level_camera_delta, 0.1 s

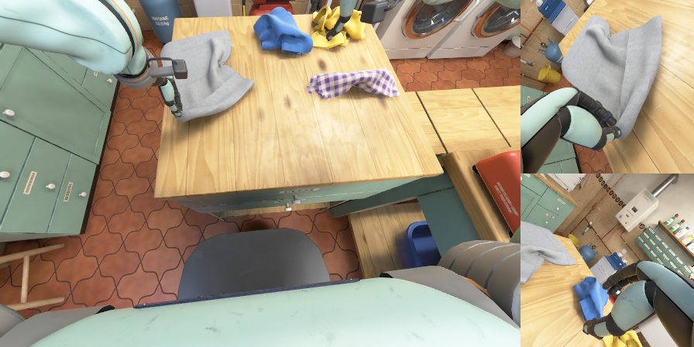R 131 213 403, -16 94 28, -47 -33 82, 49, tips 13 8 105, 18 70 106, 4 71 105. L -184 333 273, 5 96 -28, 18 -28 -94, 0, tips 15 -35 103, 17 -48 105, 3 -47 105. Base. Head -6 54. Camera 1220, 2 94 34, 100 -3 0

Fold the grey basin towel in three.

R471517504494502497501t500500500i500500500m500501500 L499500500500500500499t501481491i499517493m502508496 B500500500
